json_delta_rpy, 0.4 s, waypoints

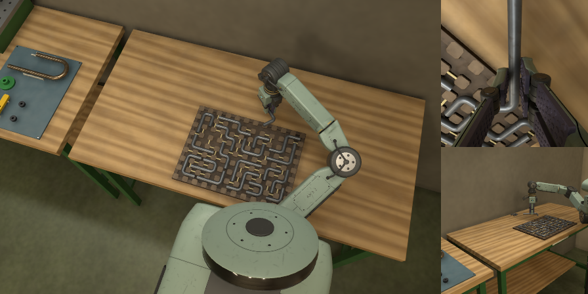R 719 89 70, 0 0 -100, 71 -71 0, 13. Base. Camera 8 12 1332, 36 15 -92, 31 -95 -3

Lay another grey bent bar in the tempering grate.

{"arm": {"position": {"x": -31.0, "y": -4.1, "z": 1.1}, "rotation": {"roll": 0.0, "pitch": 0.1, "yaw": 21.2}, "grip": 0.00}, "base": {"forward": 0.0, "left": 0.2, "turn_left": 0.0}}
